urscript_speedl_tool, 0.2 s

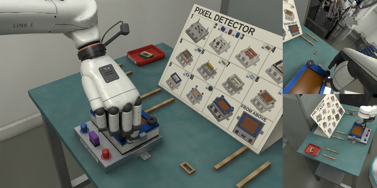R -54 511 549, 0 100 0, 57 0 -82, 21, tips 21 37 176, 21 97 178, 9 61 104, -14 57 94, -30 56 84. Base. Camera 611, -1 59 81, 100 2 0

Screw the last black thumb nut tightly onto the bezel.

speedl(in_tool([-0.003, 0.004, -0.001, -0.01, 0.01, -1.93]), a=5)
rq_move(216)
set_thumb([0.000, 0.000, 0.000])
set_index([0.000, 0.000, 0.000])
set_middle([0.000, 0.000, 0.000])
set_ring([0.000, 0.000, 0.000])
set_little([0.000, -0.005, 0.002])
set_base([0.000, 0.000, 0.00])
